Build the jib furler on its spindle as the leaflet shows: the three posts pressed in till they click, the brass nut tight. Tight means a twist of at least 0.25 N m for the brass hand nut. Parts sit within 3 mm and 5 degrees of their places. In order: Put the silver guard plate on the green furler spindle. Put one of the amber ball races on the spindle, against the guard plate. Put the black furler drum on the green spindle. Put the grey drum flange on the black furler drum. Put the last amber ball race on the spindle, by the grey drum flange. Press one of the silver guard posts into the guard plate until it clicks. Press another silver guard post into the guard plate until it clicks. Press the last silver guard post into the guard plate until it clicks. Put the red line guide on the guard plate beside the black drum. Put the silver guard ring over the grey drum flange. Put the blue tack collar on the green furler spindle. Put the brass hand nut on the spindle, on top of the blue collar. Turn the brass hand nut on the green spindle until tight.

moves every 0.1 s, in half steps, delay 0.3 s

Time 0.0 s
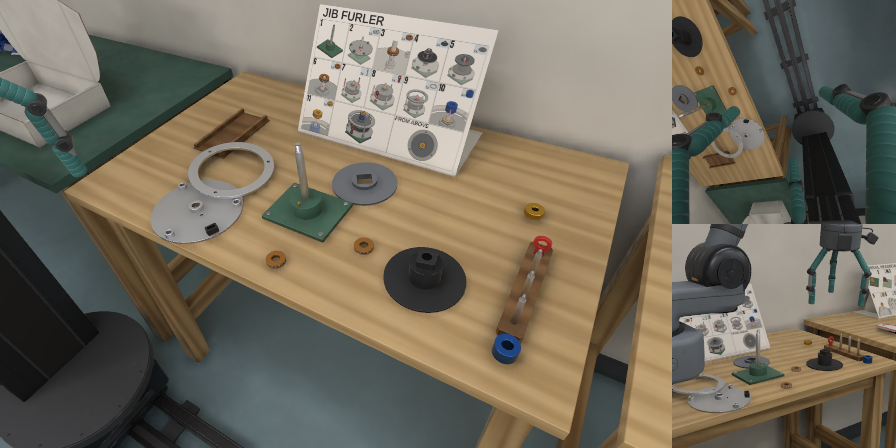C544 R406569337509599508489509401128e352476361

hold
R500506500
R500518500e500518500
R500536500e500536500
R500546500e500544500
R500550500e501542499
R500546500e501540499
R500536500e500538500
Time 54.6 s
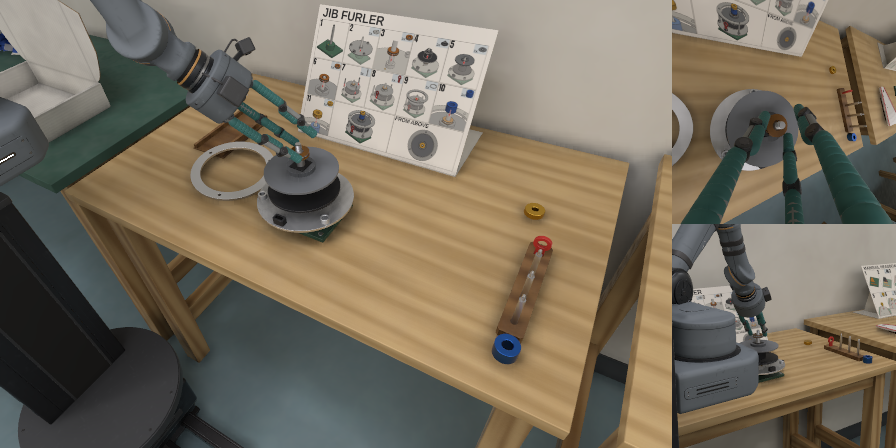C544 R469612421566574511573433512045e390507414

hold
hold
R500502500500500503515
hold
R500500500500500500500
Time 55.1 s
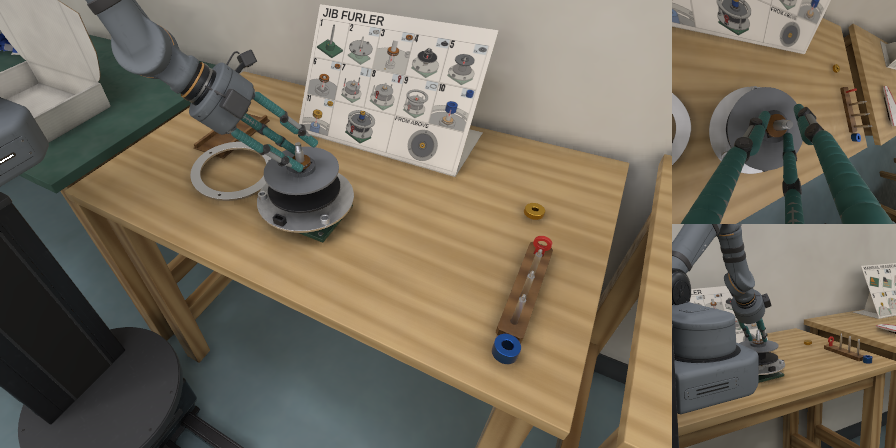C544 R469617421566574511573433512045e393511414

R500494500
R499478501499500501500
R497460497494500506500
R486454486488500513500
R471456472479502519467
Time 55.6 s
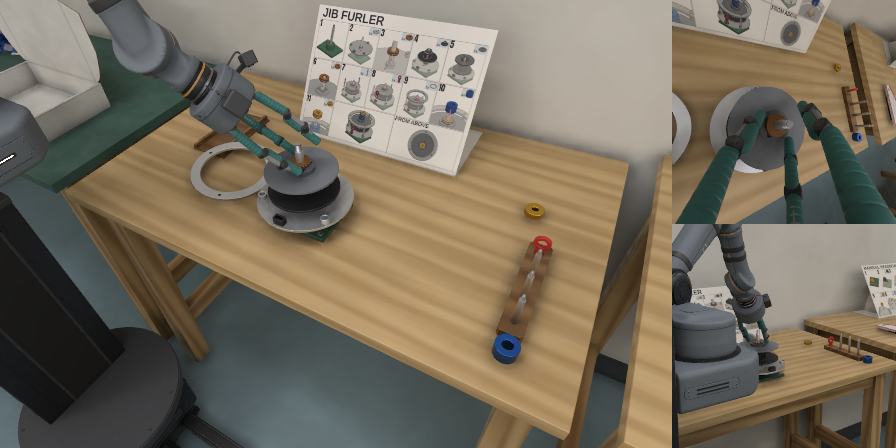C544 R469617421566575511574433512060e393510414

R457468459476502522500
R445478450475502523500
R436482442479502527500
R429480435485500530500
R426480429494496533500
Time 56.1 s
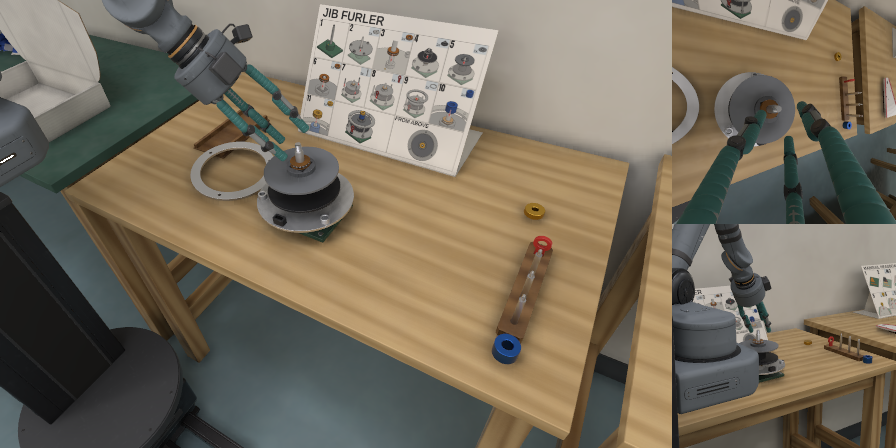C544 R463606416556583500581445520054e384500416

R423480430502494532500
R421478432505492532500
R419478437506492531500
R422480437506494531500
R426480438508494530500
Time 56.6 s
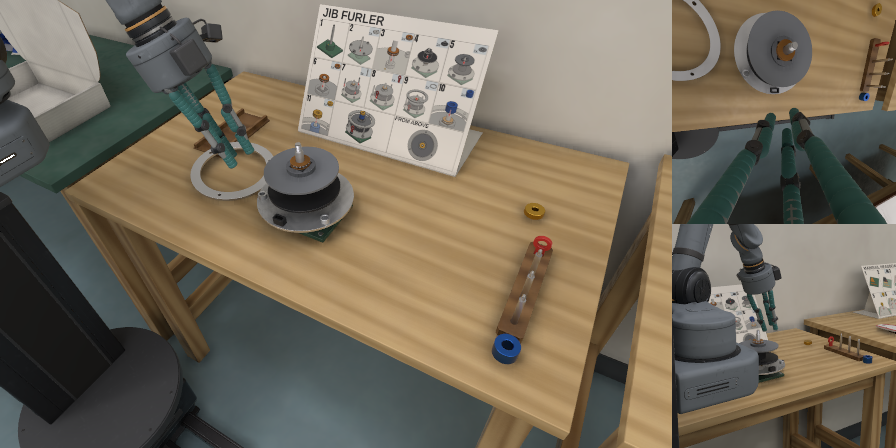C544 R444600398532594491592471527027e377491408

R438482446506494525500
R452486457505496521500
R468490472502498516500
R480496483502498510500
R489498492
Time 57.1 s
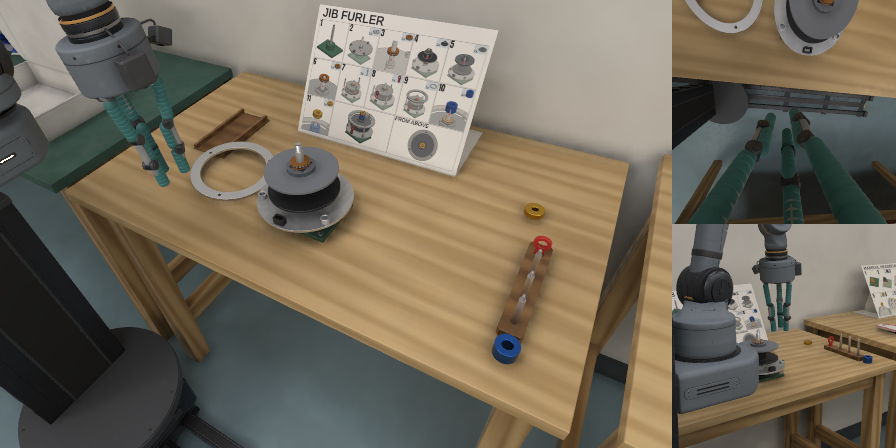C544 R424594382508600498595493532027e372487397

hold
hold
R501502501
hold
B503500502
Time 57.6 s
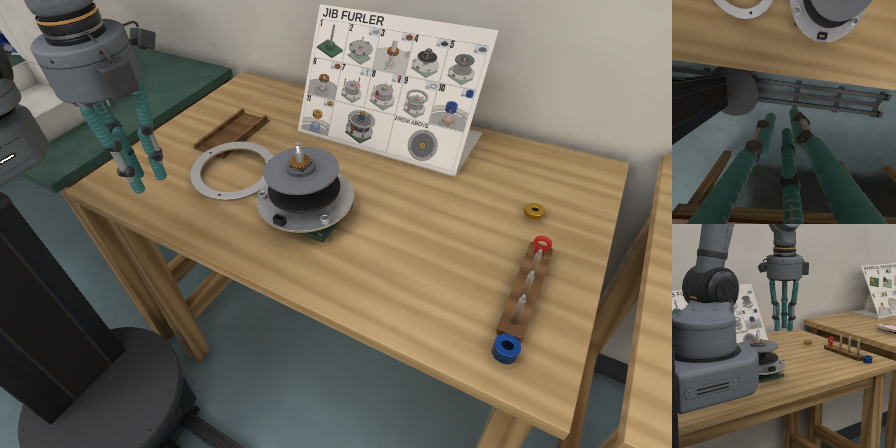C544 R419593377501600500594499533027e372487394

B509500504
R501500499 B516501507
B523500510
B529499513
B535500516
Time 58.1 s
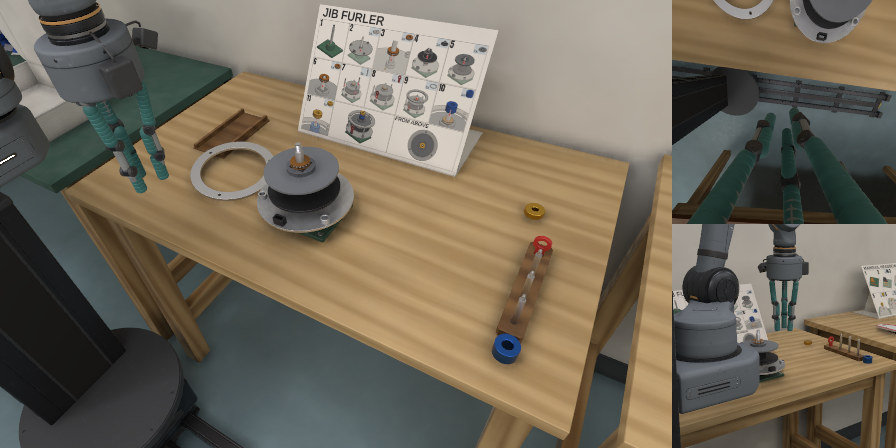C544 R420593377501600500594500534027e373487393

B541499519
B546498521
B551497523
B555496525
B559495527
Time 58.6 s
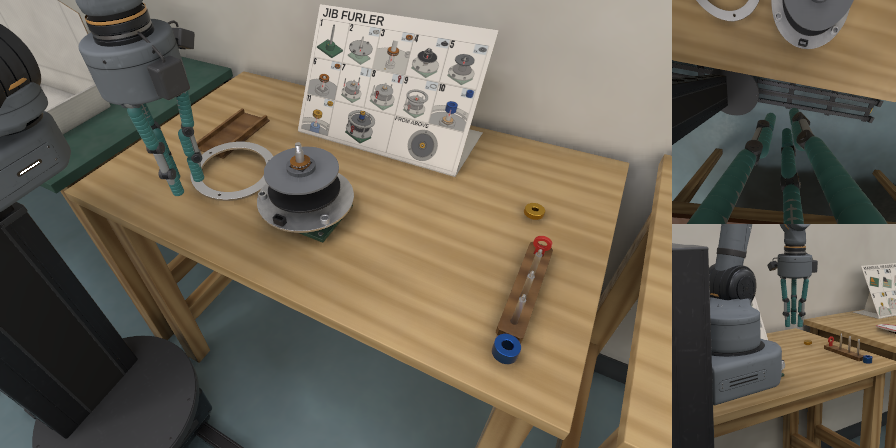C544 R436593375500600500592500539027e388487388

B563493529
B565491530
B567489531
B569488532
B569486532
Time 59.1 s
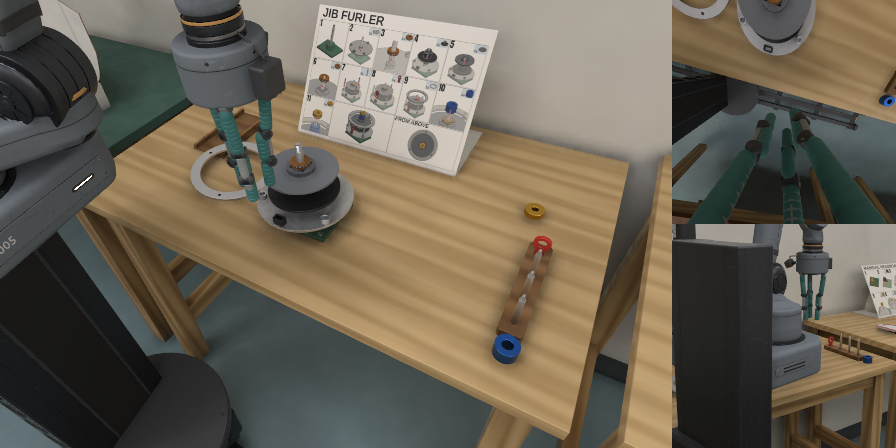C544 R463593370500600500588500548027e414487378

B569483532
B568482532
B567481532
B565480531
B562479530
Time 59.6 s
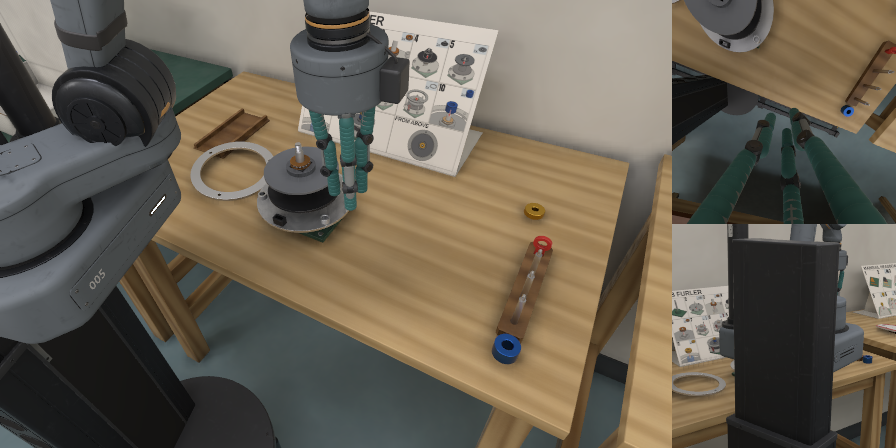C544 R492593364500600500582500557027e445487366

B558478529
B554479527
B550479525
B546479524
B542481522
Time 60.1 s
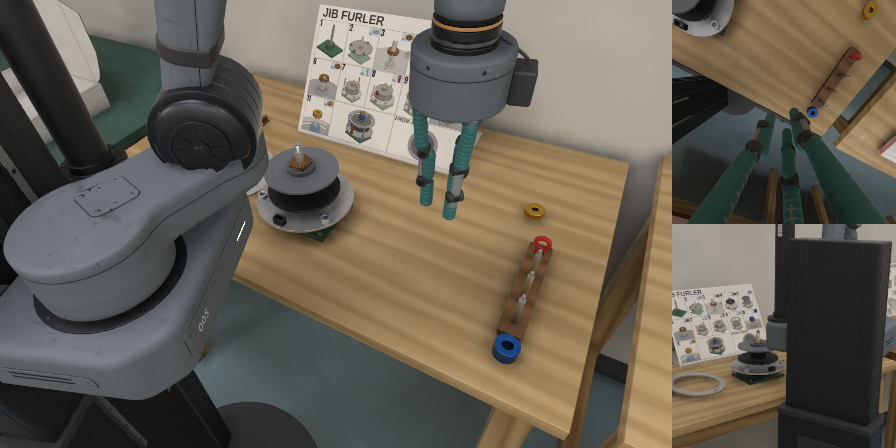C544 R524593357500600500574500567027e474487354

B537482519
B531484516
B525487514
B520489511
B515492508
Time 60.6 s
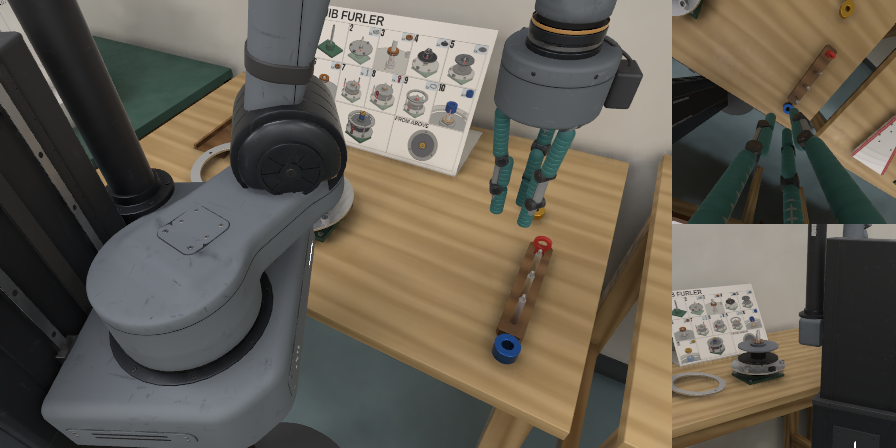C544 R544593352500600500568500574027e495487345

B509495505
B504497502
hold
hold
hold
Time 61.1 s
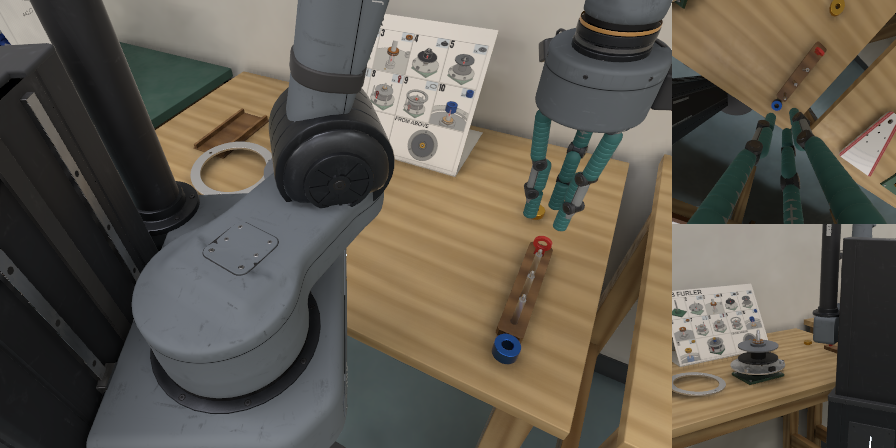C544 R553593350500600500565500576027e503487341

hold
hold
R500502500
R500512500e500512500
R500528500e500528500
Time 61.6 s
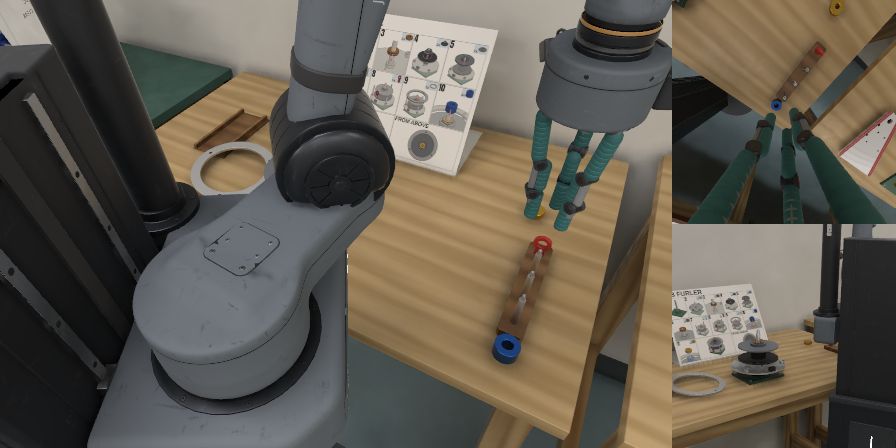C544 R553593350500600500565500576027e504487341

R500540500e500538500
R500550500e504542501
R500550500e504542501
R500542500e500540500
R500540500e500540500
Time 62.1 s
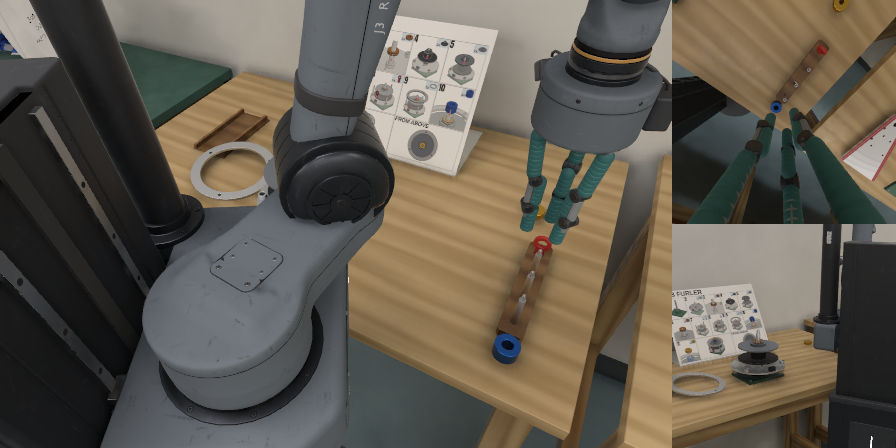C544 R553600350500600500565500576027e504492341

R500538500e499540499
R500538500e499540499
R500540500e500540500
R500540500e499540501
R499536501e497540500
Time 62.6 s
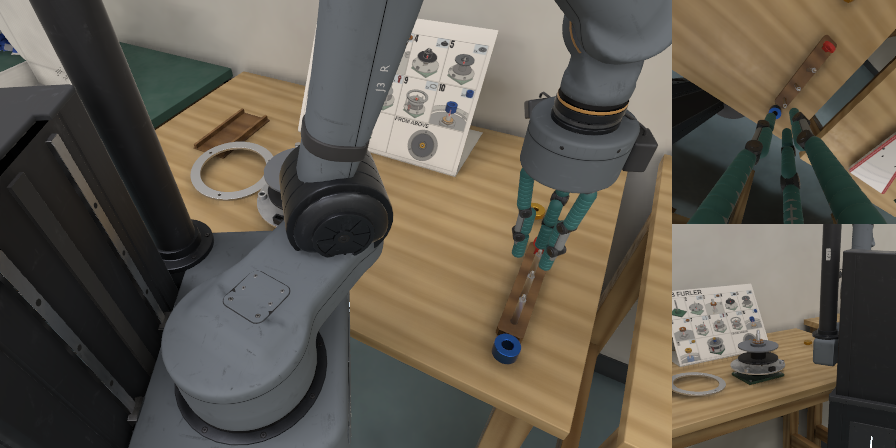C544 R553612350500600500565500576027e505504341

R499526501e491538497
R500512500e494522497
Re499506499
R501500499
hold
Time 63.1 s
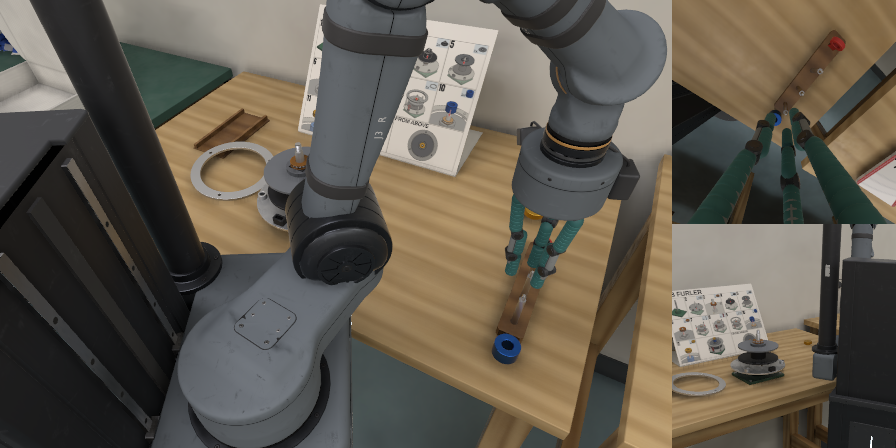C544 R553621350500600500565500576027e504515341

hold
R501516496
R504530493
R505542491500502503500
R506546494
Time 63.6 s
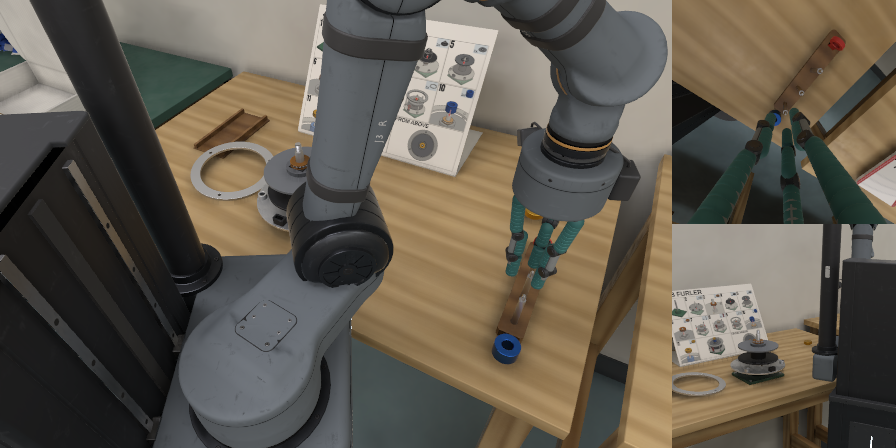C544 R553621350500600500565500576027e504516340

R504540496
R500528497
R500514500
R500504500
hold
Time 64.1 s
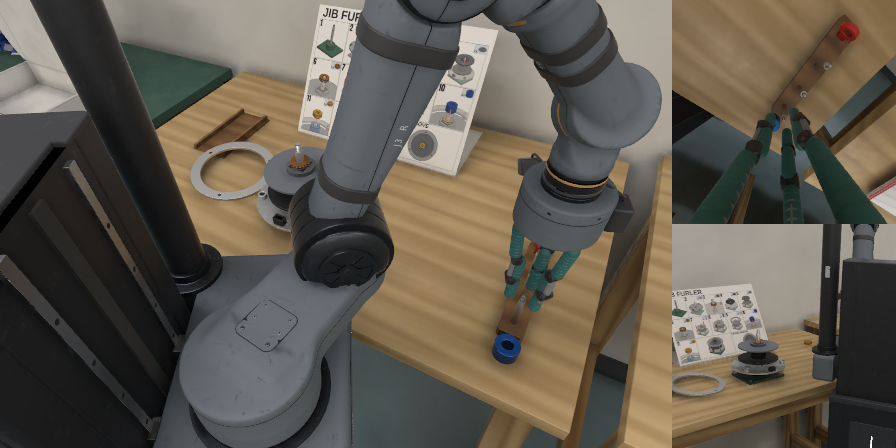C544 R554631348498600500565501576027e512518341

R500500500500500500474
R500500500
hold
hold
hold
hold
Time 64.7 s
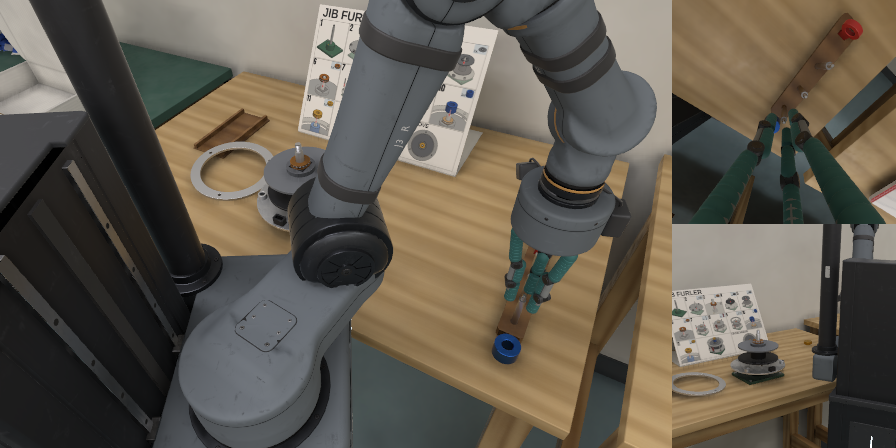C544 R554633348499600500565501576020e513518341

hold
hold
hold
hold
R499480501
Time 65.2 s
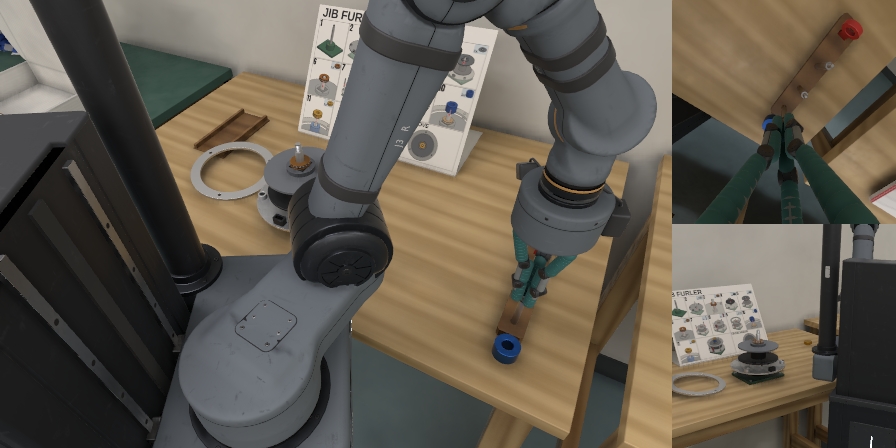C544 R554633348499600500565501576005e513518341

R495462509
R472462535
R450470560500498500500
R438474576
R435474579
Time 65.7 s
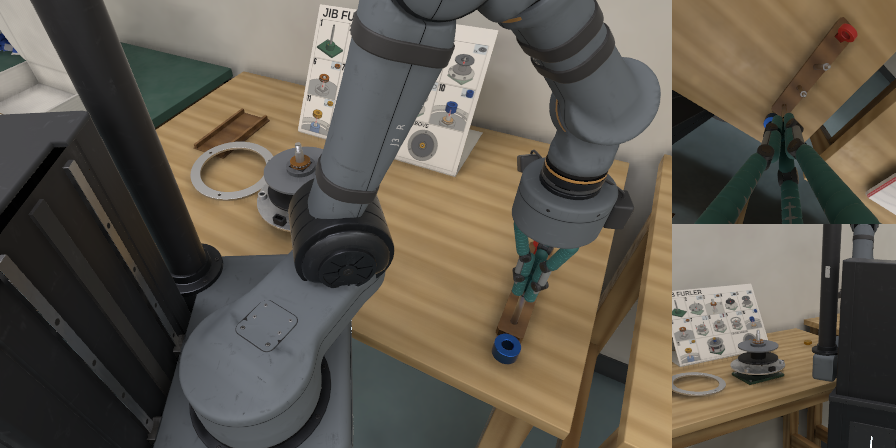C544 R554630349499600500565501576005e510517341

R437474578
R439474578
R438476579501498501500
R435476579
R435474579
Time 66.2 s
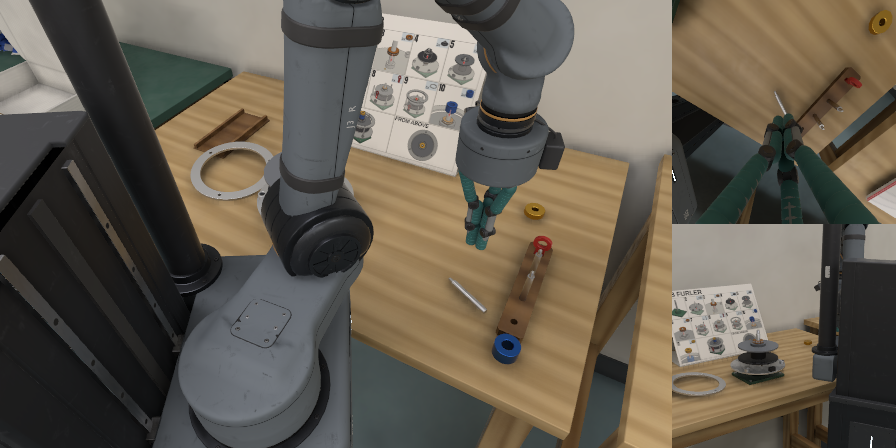C544 R537621368500600500565500576002e493515347

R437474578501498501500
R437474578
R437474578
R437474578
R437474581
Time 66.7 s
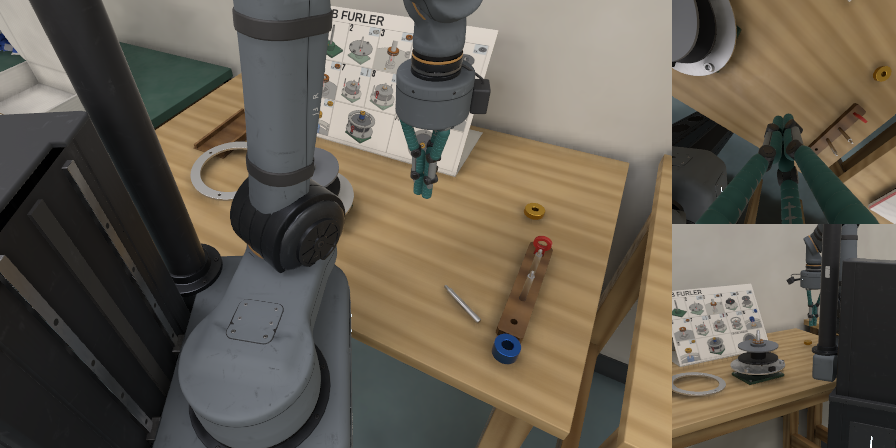C544 R520614389500600499564501577002e482515352

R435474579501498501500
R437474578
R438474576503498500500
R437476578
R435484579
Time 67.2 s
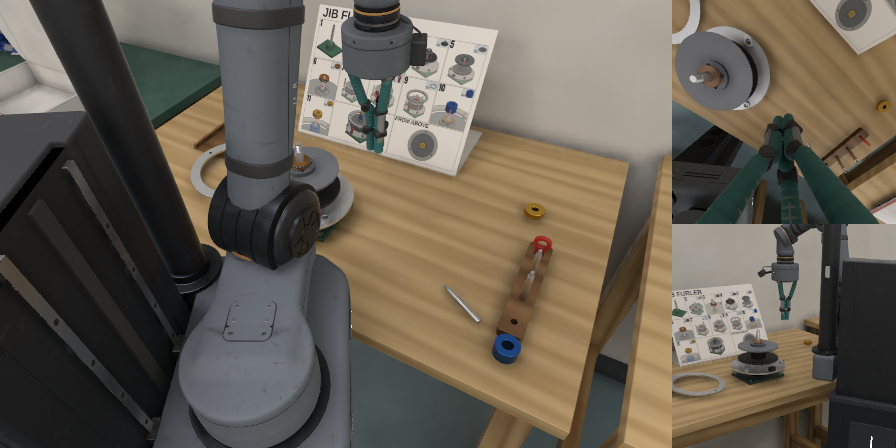C544 R504607409500600499564501577002e477517361

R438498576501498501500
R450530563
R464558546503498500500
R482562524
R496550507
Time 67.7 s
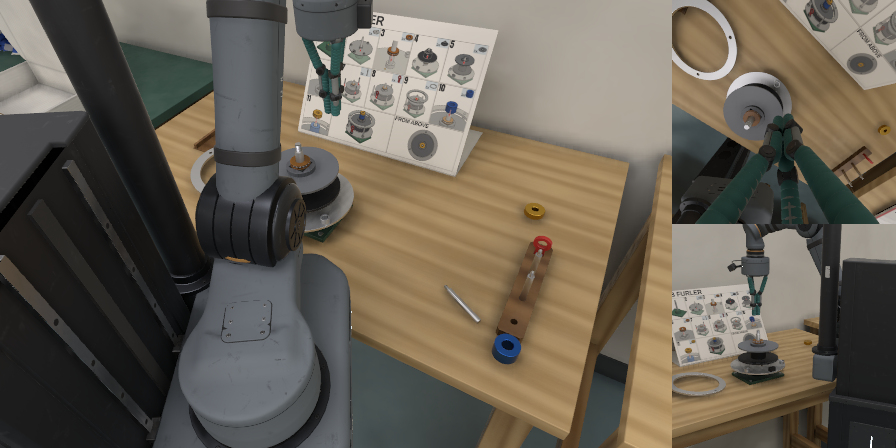C544 R484601432500600499562501578002e472522376

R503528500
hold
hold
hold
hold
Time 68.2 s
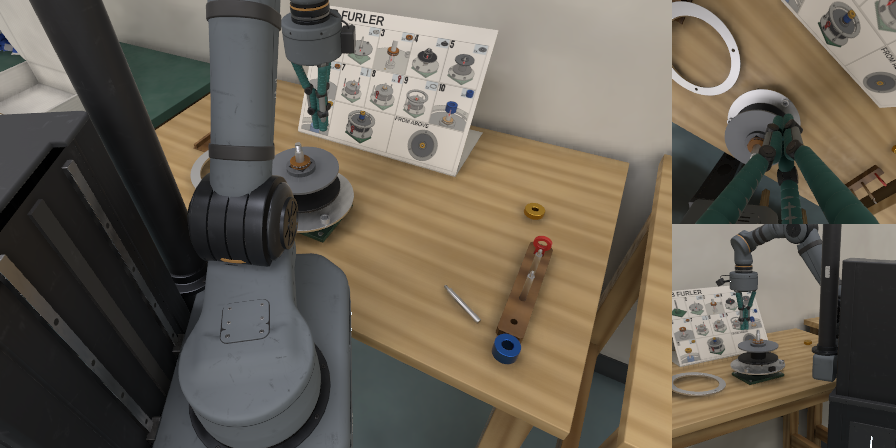C544 R479615439500600500562500579002e469525383

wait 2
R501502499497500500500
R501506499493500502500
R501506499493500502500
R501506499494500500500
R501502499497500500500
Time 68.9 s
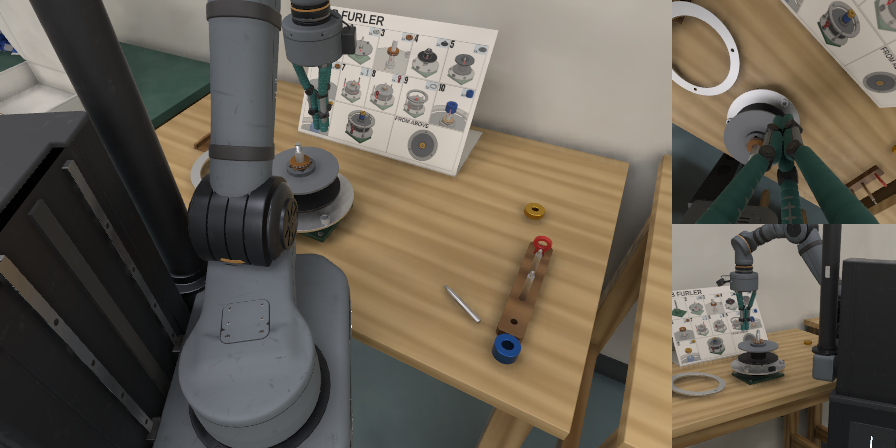C544 R479615438500600500562500579002e470525383

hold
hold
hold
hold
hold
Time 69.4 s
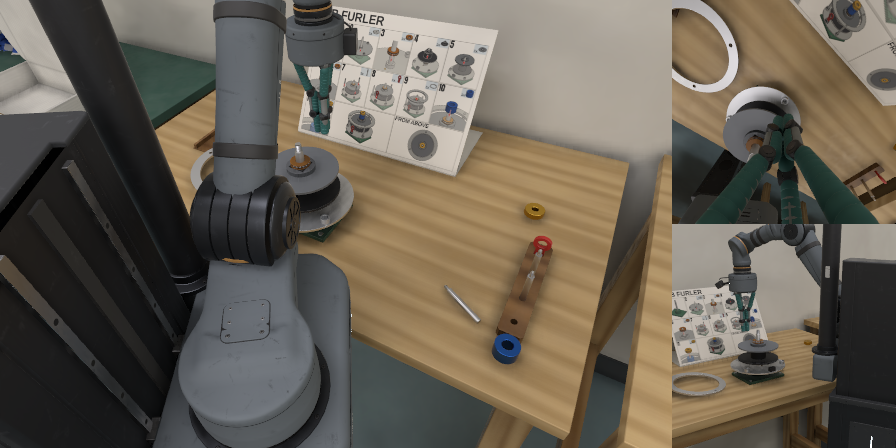C544 R480616438499600495562504579002e471527386

hold
R501500496499494499532
R505502491499486499500
R508502491499482499500
R511502488499480499500
R515502481498468496500
R521504473497452494500
R523504467494444494500
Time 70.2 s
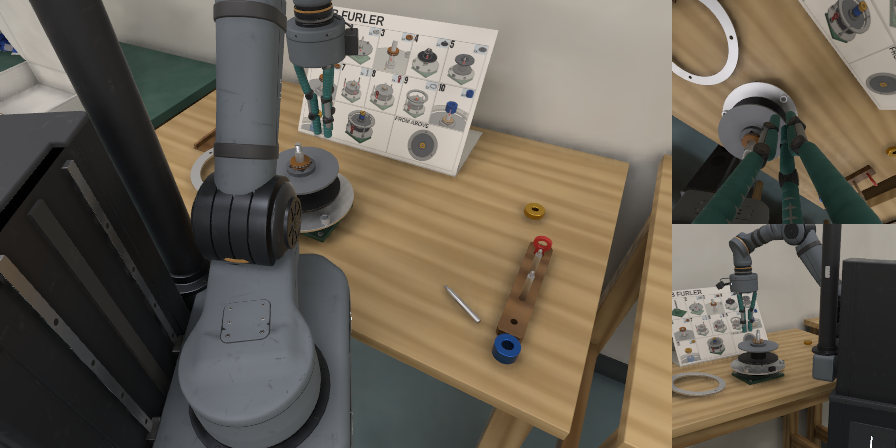C544 R481616437501600494554504584017e471527385

R526504467493442496500
R528504465491440495500
R528504465490438496500
R528506465489438495500
R528506465487440496500
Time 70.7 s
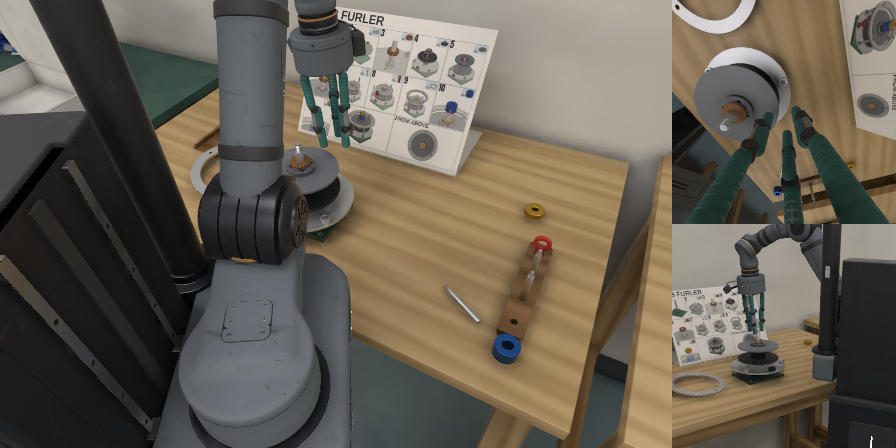C544 R487617429507599493513506599034e472524380

R528504465487442496500
R528504465486440497500
R528504465483440498500
R528506465483442498500
R526506467483442498500
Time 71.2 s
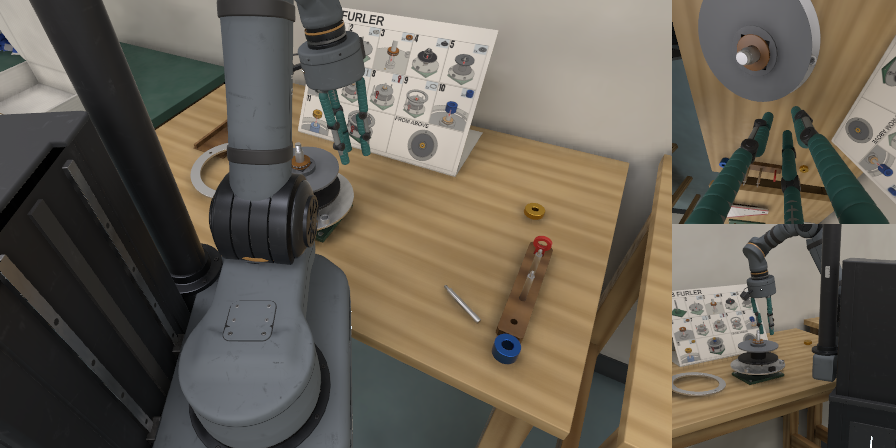C544 R494618420517598490456516588034e474521375

R528504465483442498500
R528504465482442499500
R528504465479442499500
R526504464477442500500
R526504467477442500500
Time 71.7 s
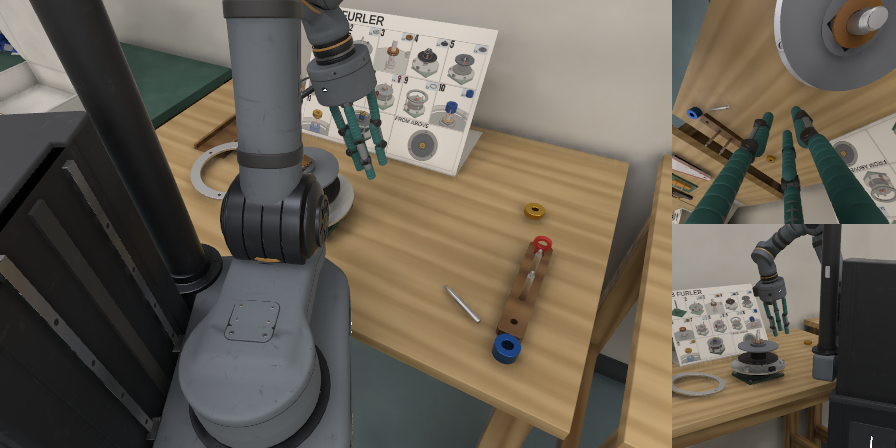C544 R502620410526596487416529547034e476519370

R528504465476442499500
R528504465476444499500
R526504467475446501500
R528506465470446502500
R526506467469448504500
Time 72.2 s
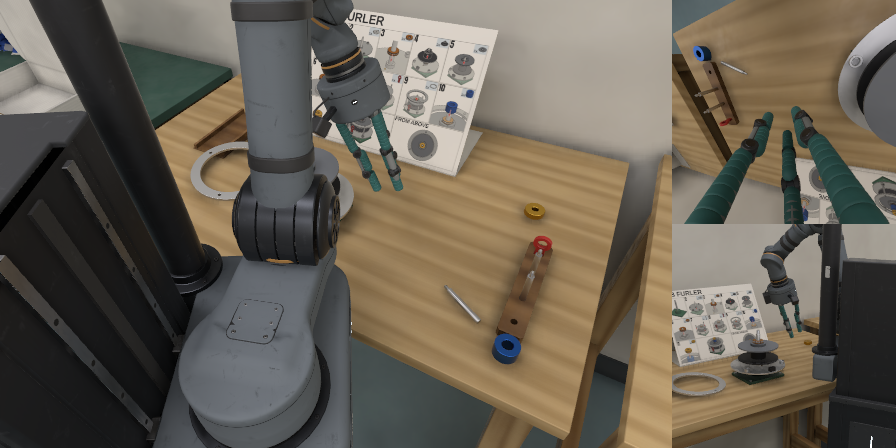C544 R509621402533593485406532494034e478517365

R523508467466450506500
R522508466462452508500
R522510468462454511500
R519512471461456515500
R519514471459456516500
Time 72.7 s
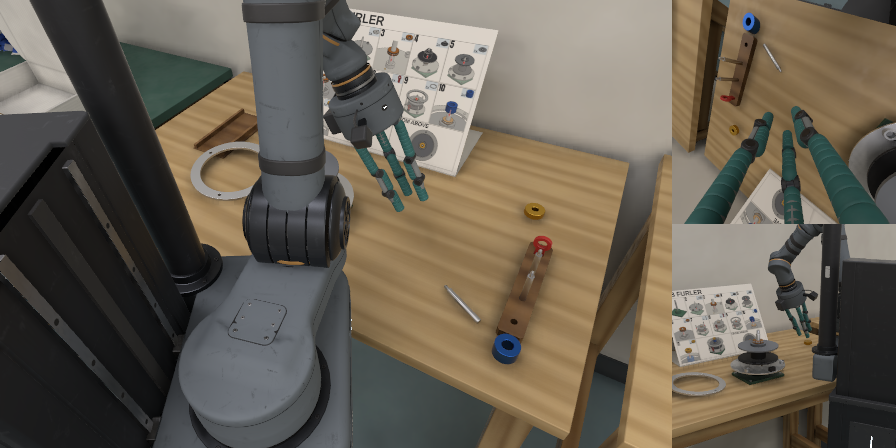C544 R517623391540589478425518436034e481517364

R518516473459458519500
R516518474461458523500
R516520474461460526500
R515522473462460528500
R512522476465460530500
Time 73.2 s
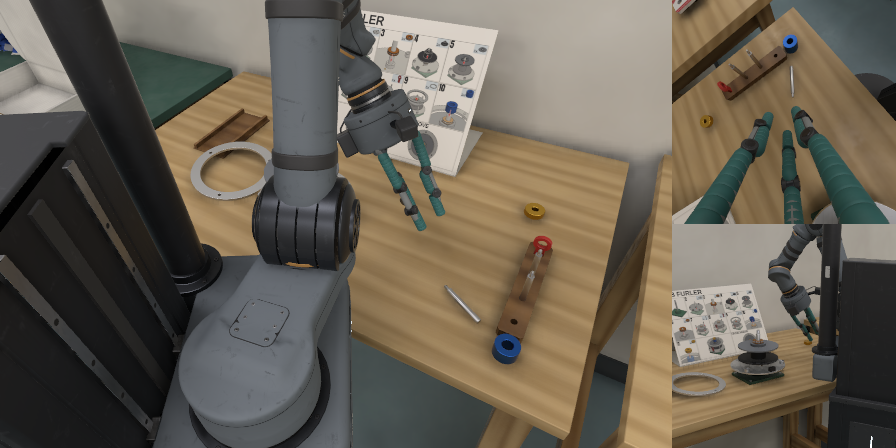C544 R523626383540584463460479411034e486521371

R512524476465460533500
R514526477467460532500
R514528480471462530500
R508524486478470523500
R505516489485478516500
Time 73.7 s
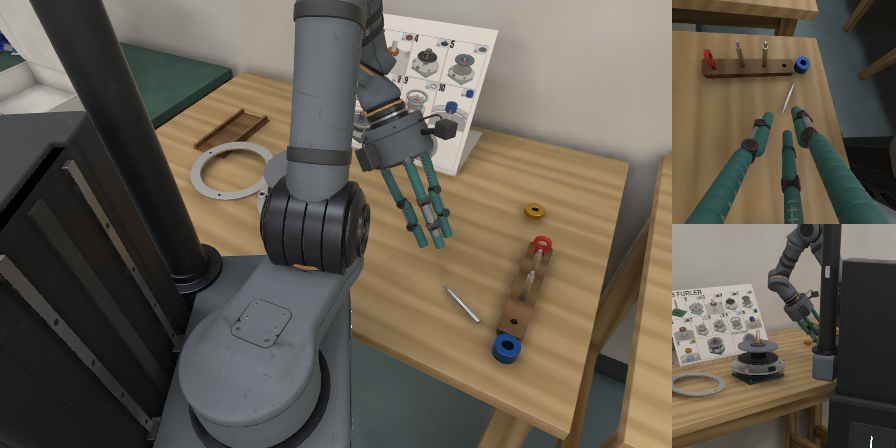C544 R526632376534578448506443418034e493527381

R503508494495488509500
R500502497500496503500
hold
R500500500500500500500
hold
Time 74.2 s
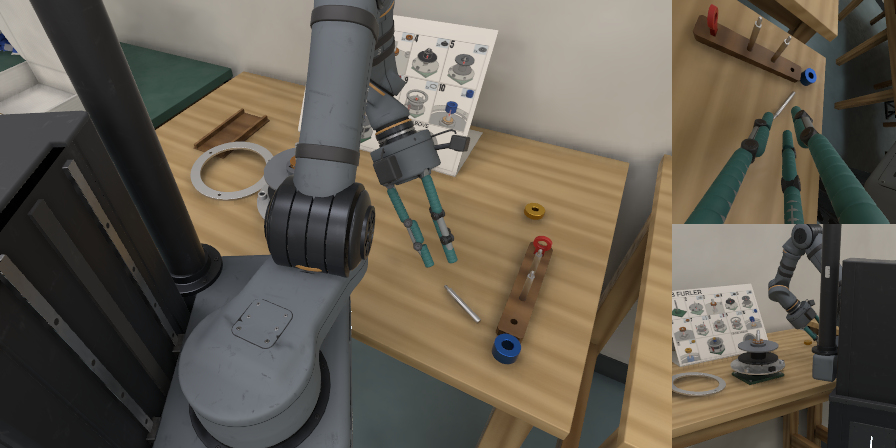C544 R529637372533574442537433435034e497532386

hold
hold
R504512493500500500487
R508528486
R514538477500502500500
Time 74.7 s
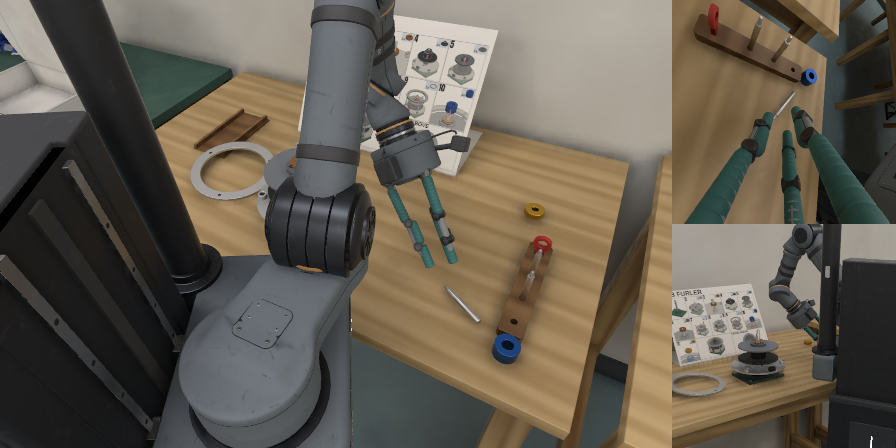C544 R529637372533574442537433435034e497532386

R516542474
R516538474
R511532480
R505522489
R501514496
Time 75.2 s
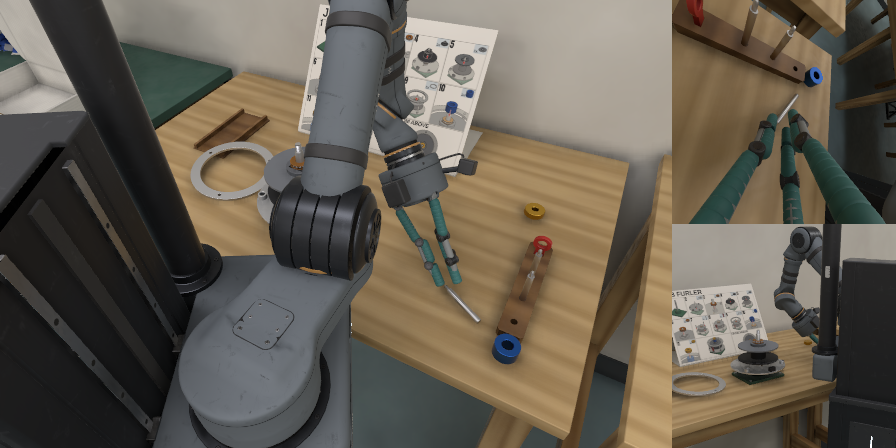C544 R532645367533574441536433435021e502536389

R501508499
hold
hold
R501508499500500503488
hold
hold
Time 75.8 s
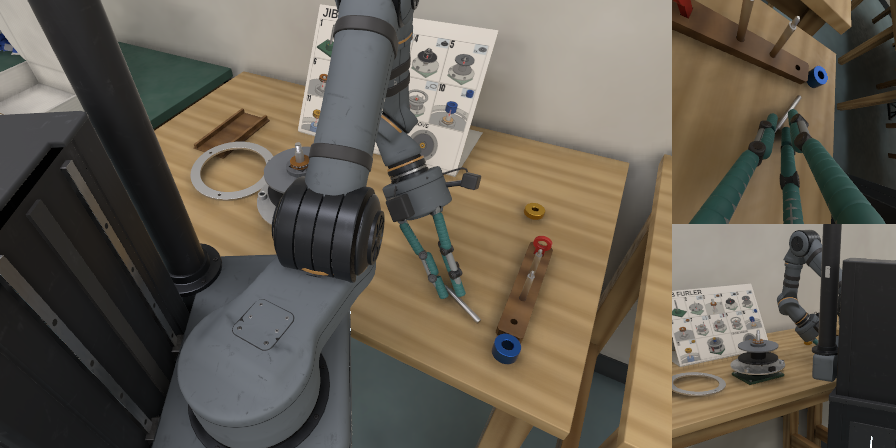C544 R533650364533574442536433435021e504539391

hold
hold
hold
hold
R500504497500500500505
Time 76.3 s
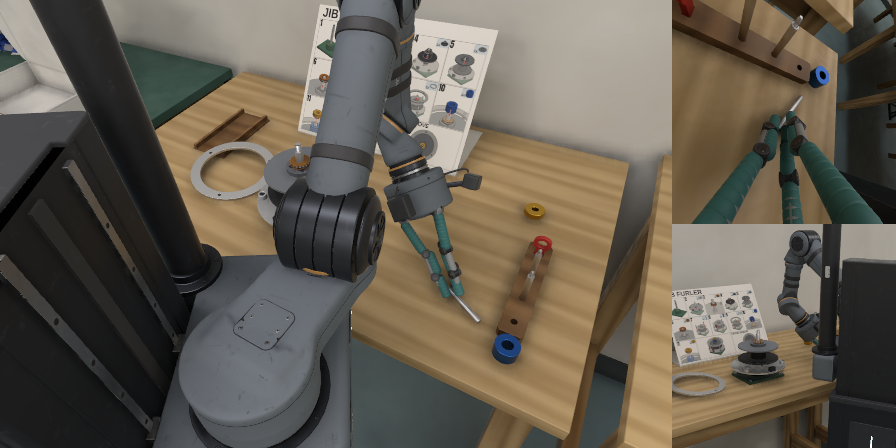C544 R533650365532575442537434435013e505539391

hold
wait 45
R500482497500502500500
R496460499501504499500
R483442509511514486500
R467434521519524474500
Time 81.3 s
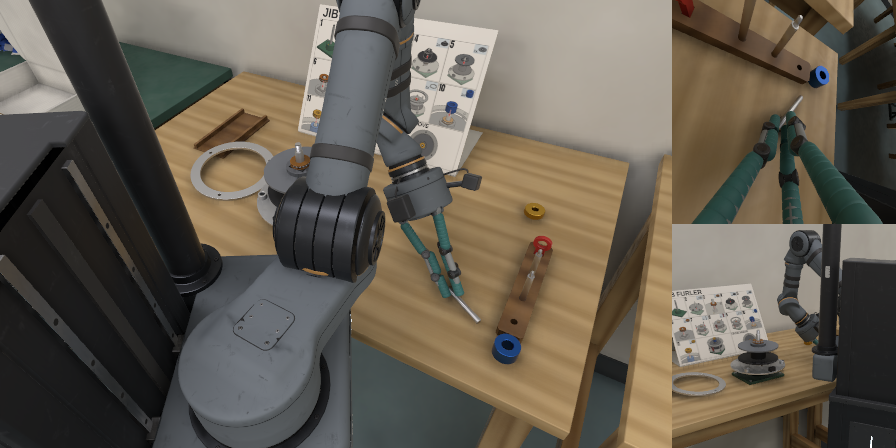C544 R533650365533575442537434435013e504539391

R443442537525530468500e426456473
R423452548526534467500e413470486
R412456554528534465500e415478488
R411458556529534467500e422482486
R413458553529534470500e428486486
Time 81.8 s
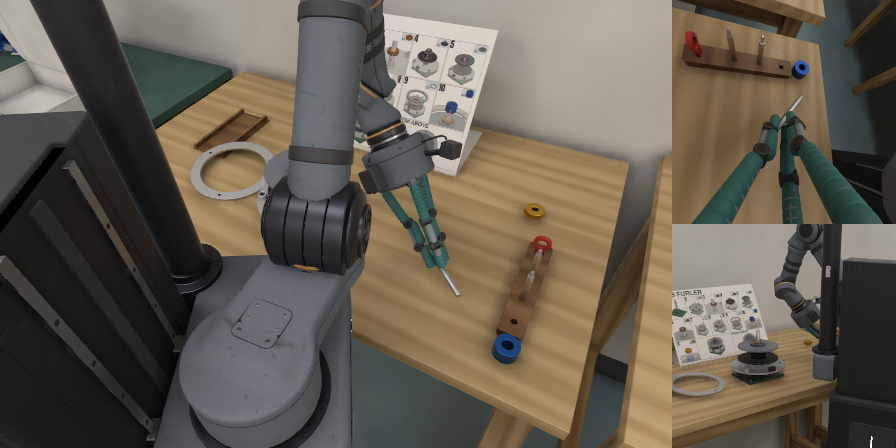C544 R526636369536578448515440421013e494527381

R412458554530534471500
R411458556533534471500
R412458554533532471500
R415458554532532472500
R414458556533532474500
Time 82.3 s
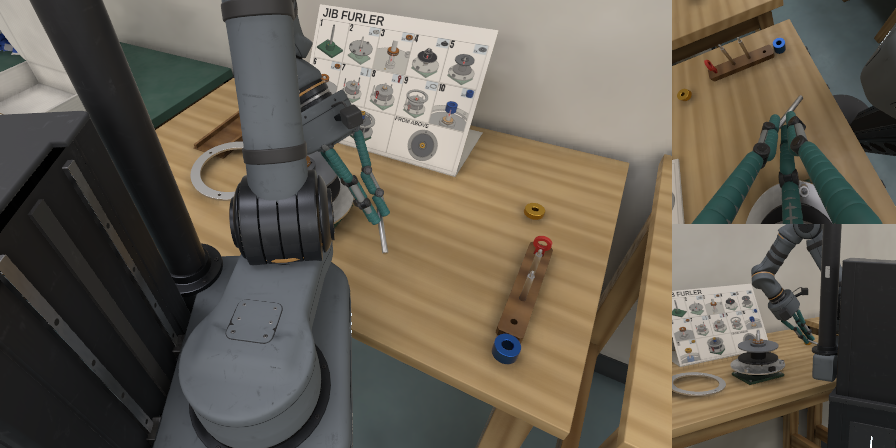C544 R500623385546579459469471410013e472522376

R414458556536530474500
R412458554536528474500
R412458554538528475500
R414458556539528477500e445520517
R414464556542528476500e447528521
